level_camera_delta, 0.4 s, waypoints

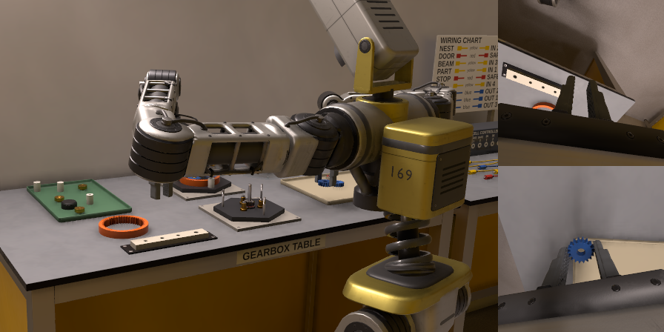R 228 486 1779, 1 100 0, -74 0 68, 38. L -157 388 1283, 0 100 0, -71 0 -70, 20. Base. Camera 1409, 1 25 97, 100 -4 0

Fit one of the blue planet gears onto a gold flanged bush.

R377487415500525500490 L500500500 B500500500
